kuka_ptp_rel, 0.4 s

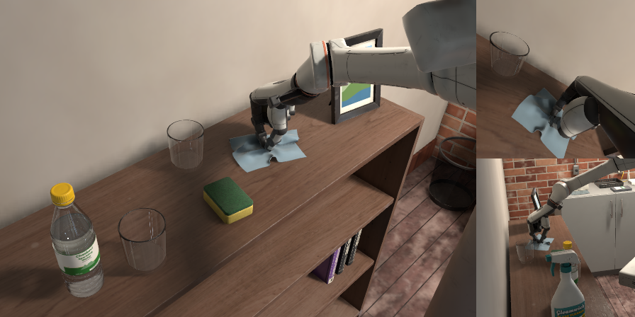R joints -28 5 109 0 34 -22, 566 311 969, 0 0 -100, 82 57 0, 0, tips 22 58 174, 25 74 175, 9 64 90, -14 60 80, -31 59 72. Torso joints 423. Camera -340 378 1631, 79 0 -62, 3 -100 3

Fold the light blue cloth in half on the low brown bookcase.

PTP_REL {A1 0.02, A2 -0.41, A3 -0.73, A4 -0.62, A5 1.29, A6 -0.04}
